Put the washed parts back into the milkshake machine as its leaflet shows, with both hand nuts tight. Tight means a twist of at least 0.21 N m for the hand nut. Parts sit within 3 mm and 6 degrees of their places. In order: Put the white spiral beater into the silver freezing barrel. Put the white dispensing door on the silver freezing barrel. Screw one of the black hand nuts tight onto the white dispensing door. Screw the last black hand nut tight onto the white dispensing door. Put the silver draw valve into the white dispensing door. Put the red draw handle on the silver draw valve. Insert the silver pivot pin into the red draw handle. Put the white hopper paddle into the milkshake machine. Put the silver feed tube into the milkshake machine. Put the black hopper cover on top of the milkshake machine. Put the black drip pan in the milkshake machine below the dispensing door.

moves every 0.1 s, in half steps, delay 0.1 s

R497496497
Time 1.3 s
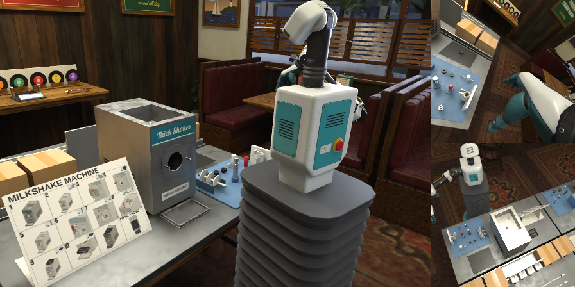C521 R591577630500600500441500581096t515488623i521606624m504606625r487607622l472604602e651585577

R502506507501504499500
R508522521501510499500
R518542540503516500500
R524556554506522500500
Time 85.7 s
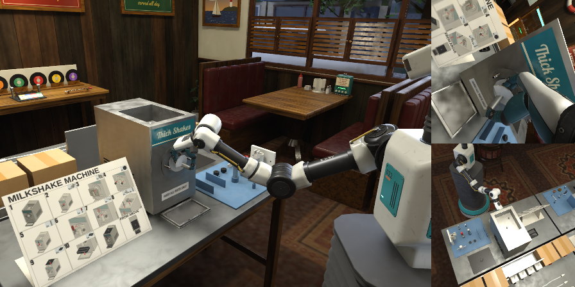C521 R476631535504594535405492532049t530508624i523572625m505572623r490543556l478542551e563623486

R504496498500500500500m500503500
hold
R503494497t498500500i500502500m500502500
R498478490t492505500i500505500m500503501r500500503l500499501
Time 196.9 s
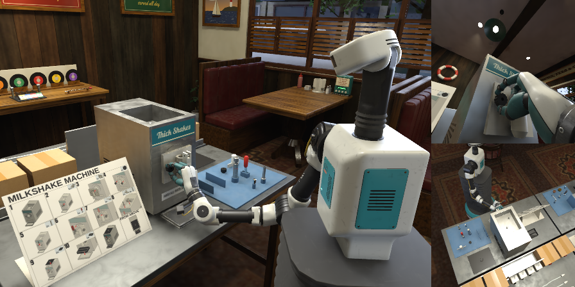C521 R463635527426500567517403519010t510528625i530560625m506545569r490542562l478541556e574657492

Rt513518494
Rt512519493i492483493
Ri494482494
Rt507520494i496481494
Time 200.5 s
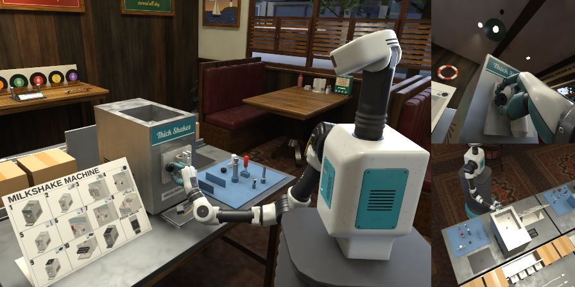C521 R463635527426500567517403519008t507529624i532560625m506545569r490542562l478541556e574657492

Rt513515496i491486494
Rt513516495i490486494
Rt513517494
Rt513518493i492484493
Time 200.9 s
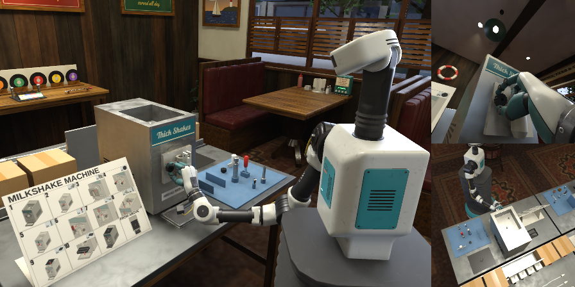C521 R463635527426500567517403519012t513527625i527563626m506545569r490542562l478541556e573657492

Rt510520493i493483493
Rt508520493i494482493
Rt506520494
Rt502499500i497499500
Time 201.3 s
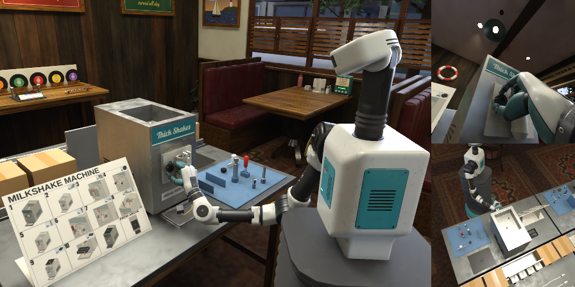C521 R463634527426500567517403519012t524528624i517565625m506545569r490542562l478541556e573657492

Rt500496500i498502500
Rt500494500i498504500
Rt497495500i501503499
Rt490497500i508501500
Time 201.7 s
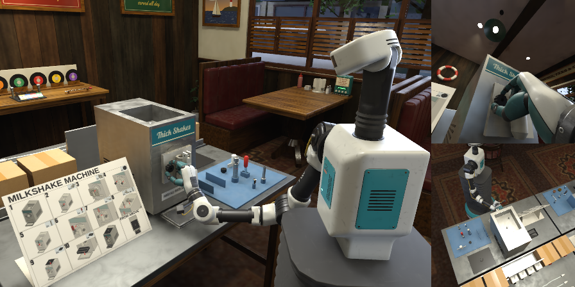C521 R463635527426500567517403519018t525524624i515569626m506545569r490542562l478541556e573657492

Rt484501500i515498500
Rt482505500i517495500
Rt489507500i510493500
Rt499511499i500489498
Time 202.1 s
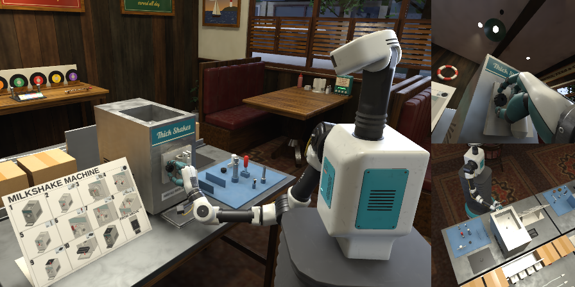C521 R463635527426500567517403519016t507525624i532567626m506545569r490542562l478541556e574657492

Rt508516498i492483496
Rt511519496i491482494
Rt514515497i492486495
hold
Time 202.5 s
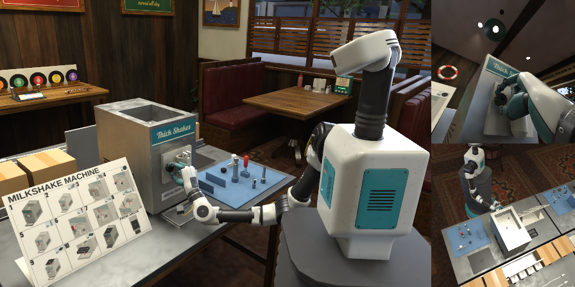C521 R463635527426500567517403519008t507529624i531559625m506545569r490542562l478541556e574657492

Rt514515496i491486494
Rt514517495i491485494
Rt514518494i491484493
Rt513519493i492483493
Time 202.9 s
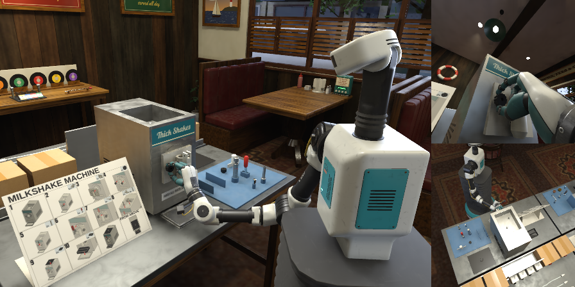C521 R463635527426500567517403519012t513527625i527563626m506545569r490542562l478541556e574657492

Rt511520493i493482493
Rt509521493i495480493
hold
Rt502499500i498500500
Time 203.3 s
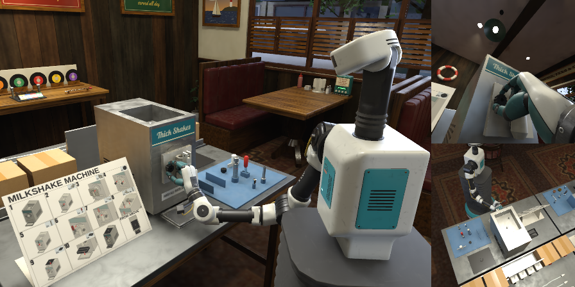C521 R463634527426500567517403519013t524527624i516566626m506545569r490542562l478541556e573657492

Rt501495500i499503500
Rt500494500i500503500
Rt494495500i506502500
Rt486499500i513500500
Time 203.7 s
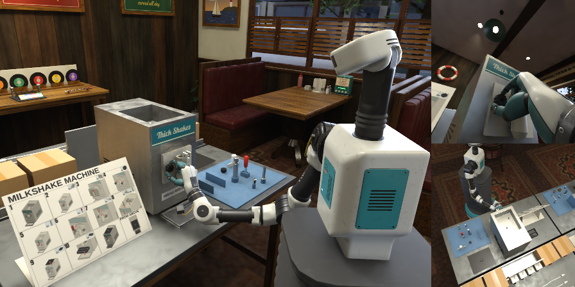C521 R463635527426500567517403519019t525523624i515570626m506545569r490542562l478541556e573657492

Rt481503500i517496500
Rt485506499i513494499
R501496498t495510499i504491498
Rt505515498i495485497
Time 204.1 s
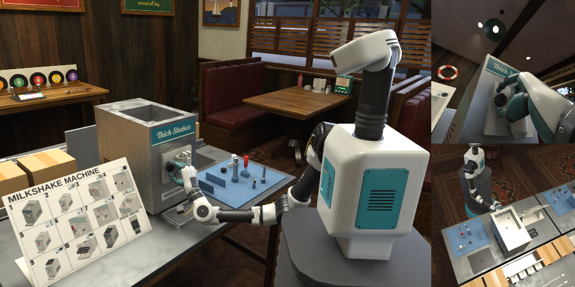C521 R463635527426500567517403519014t505526624i533565625m506545569r490542562l478541556e573657492

Rt511519497i491482495
Rt514514498
Ri492486495
Rt514515496i491486494
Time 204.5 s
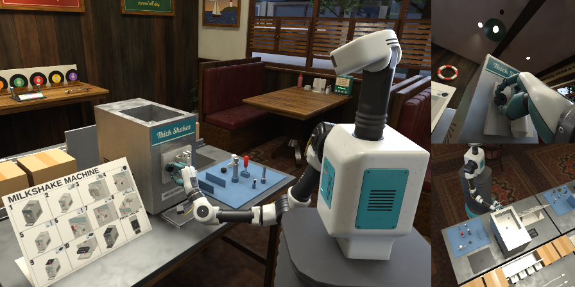C521 R463635527426500567517403519009t508529624i531560625m506545569r490542562l478541556e574657492

Rt513516495i490486494
Rt513517494
Rt512519493i492483493
Rt510520493i493482493
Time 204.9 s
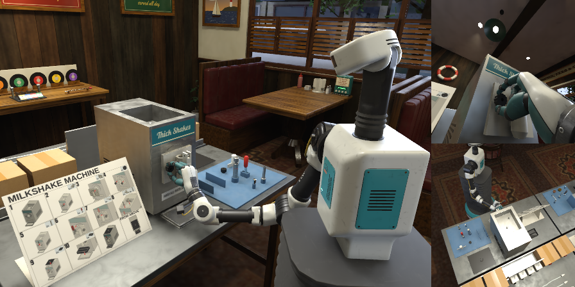C521 R463634527426500567517403519013t516526625i525563626m506545569r490542562l478541556e573657492

Rt508520493
Ri497480493
Rt501499500i497500500
Rt500496500i498503500
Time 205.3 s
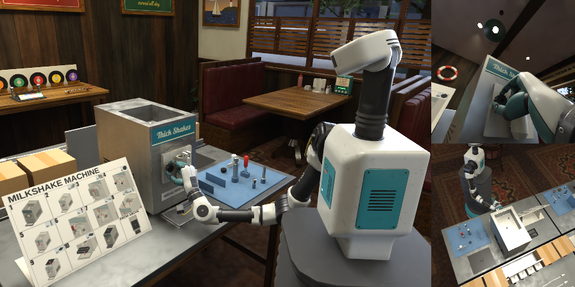C521 R463634527426499567518403519012t526528624i516565626m506545569r490542562l478541556e573657493

Rt500494500i499504500
Rt496495500i502503499
Rt489497500i510501499
R500496497t482502500i515497500
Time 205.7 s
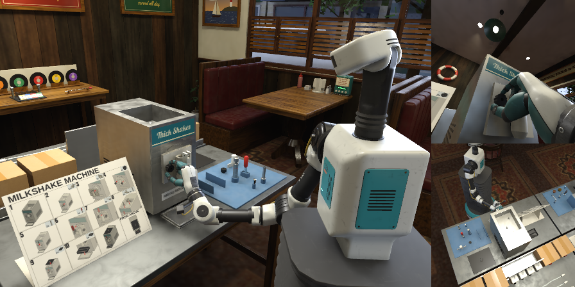C521 R463635527426500567517403519020t524522624i517570625m506545569r490542562l478541556e573657493

Rt483505500i516494500
Rt490508500i508492500
Rt502512499i499488498
Rt509517497i491483495
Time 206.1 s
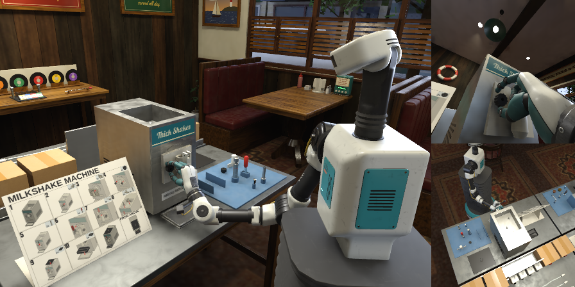C521 R463635527426500567517403519012t505527624i533563625m506545569r490542562l478541556e573657492

Rt511519496i491483494
Rt514515497i492486495
Ri491486495
Rt514515495i490486494
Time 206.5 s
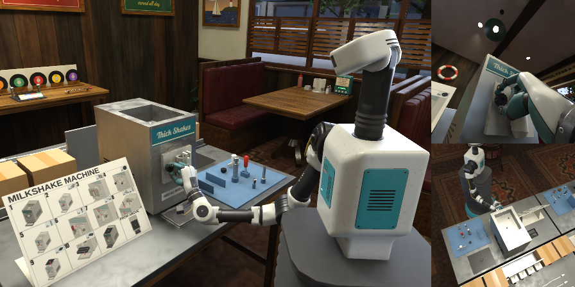C521 R463635527426500567517403519009t508528624i531560625m506545569r490542562l478541556e573657492

Rt514517494
Rt513519494i492484493
Rt512520494i493483493
hold
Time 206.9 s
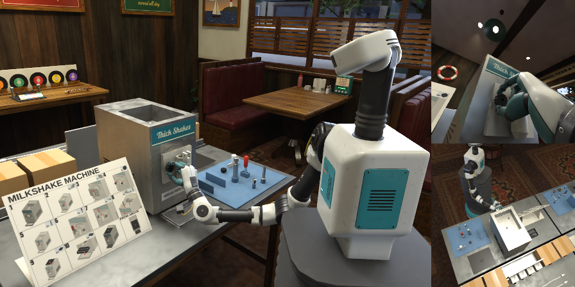C521 R463634527426500567517403519014t516526625i523565626m506545569r490542562l478541556e573657492

Rt508521493i497480493
hold
Rt503498500i497501500
Rt501495500i498504500
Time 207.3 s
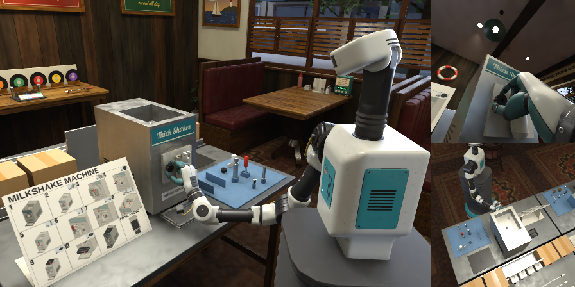C521 R463634527426500567517403519013t525528624i516566626m506545569r490542562l478541556e573657493

Rt498494500i499504500
Rt492496500i506502500
Rt485500500i514499500
Rt482504500i517495500
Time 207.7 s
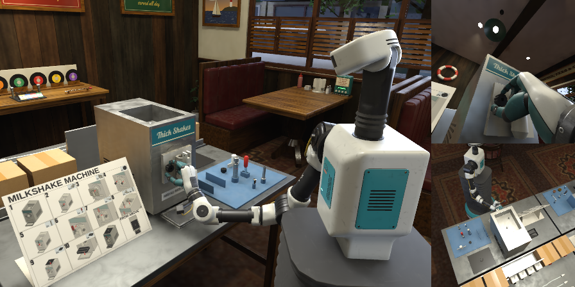C521 R463635527426500567517403519020t520522624i519570626m506545569r490542562l478541556e573657492

Rt487506499i512493499
Rt497510499i502490498
Rt507515498i494485496
Rt511519497i491482495
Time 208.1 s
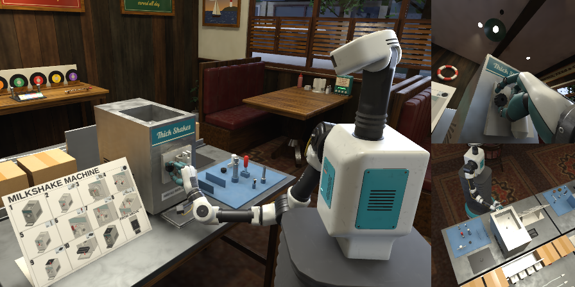C521 R463635527426500567517403519010t506528624i532561625m506545569r490542562l478541556e573657492

Rt513515497i492486495
Rt513515497
Rt513515496i491486494
Rt513516495i491486494
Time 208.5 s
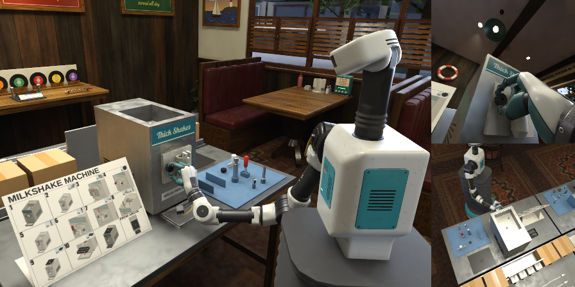C521 R463635527426500567517403519010t510528625i530560625m506545569r490542562l478541556e573657492

Rt513518494i491485494
Rt512519493i492484493
Rt510520493i494483493
Rt508520493i496481493
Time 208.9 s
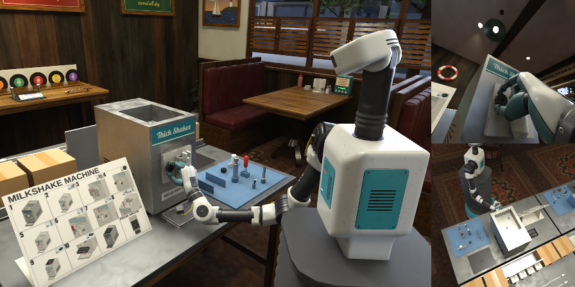C521 R463634527426500567517403519013t520527624i522564626m506545569r490542562l478541556e573657492

Ri498480494
Rt502498500i496501500
Rt501494500i496504500
Rt500494500
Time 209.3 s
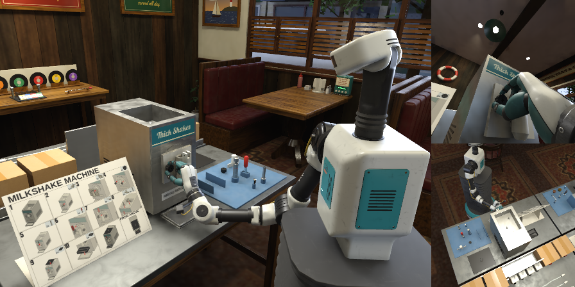C521 R463634527426499567517403518013t525527624i516566626m506545569r490542562l478541556e573657493

Rt495495500i503503499
Rt487498500i511500499
Rt482502500i517497500
Rt483505500i515495500
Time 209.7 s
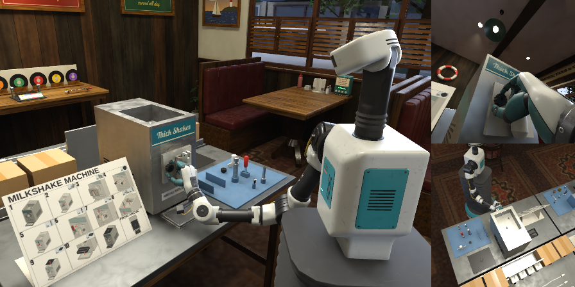C521 R463635527426500567517403519020t516522624i523570625m506545569r490542562l478541556e573657492

Rt493508500i507492500
Rt504514499i497486498
Rt511518497i491482495
Rt514515497i491485495
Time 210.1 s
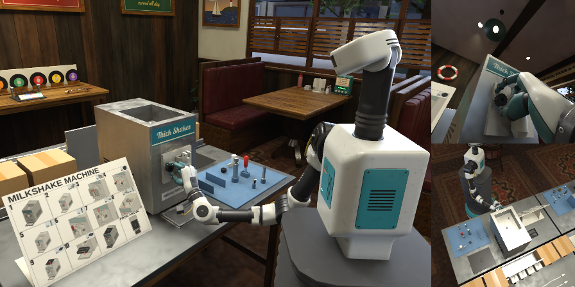C521 R463635527426500567517403519009t506529624i532560625m506545569r490542562l478541556e573657492

hold
Rt513515496i491486494
Rt513516495
Rt514517494i491485493
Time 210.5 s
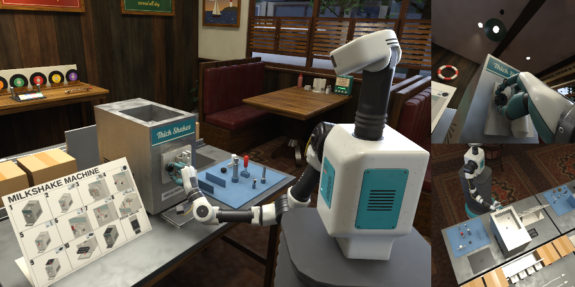C521 R463635527426500567517403519010t509528624i529561625m506545569r490542562l478541556e573657492

Rt514518494i492485493
Rt513519494i492484494
Rt510519494
Rt505516494i496484494
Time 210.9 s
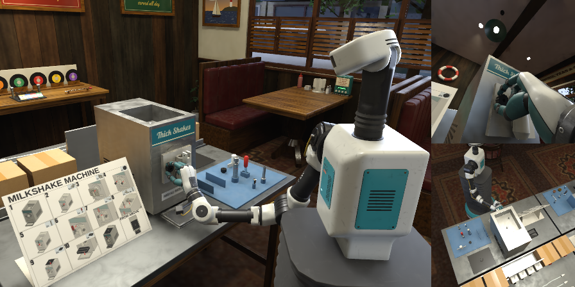C521 R462634526426500567517403518006t524532623i521561625m506545569r490542562l478541556e573657492

Rt498511496i498485495
Rt497503499i497492497
Rt497492502i496503500
Rt498488502i496507500
